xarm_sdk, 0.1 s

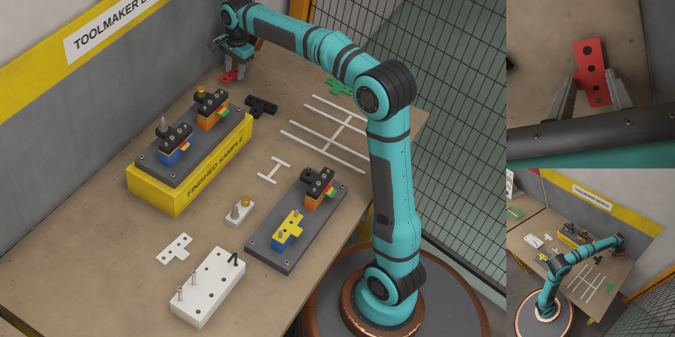R 738 -332 24, 1 0 -100, 95 -30 1, 41. Camera 147 1043 1292, 22 -62 -76, -91 -41 7
arm.set_servo_cartesian([738.3, -331.7, 24.1, 179.6, 0.0, 72.4])
arm.set_gripper_position(316)

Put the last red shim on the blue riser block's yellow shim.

arm.set_servo_cartesian([731.0, -331.0, 35.7, 179.6, 0.0, 72.4])
arm.set_gripper_position(243)
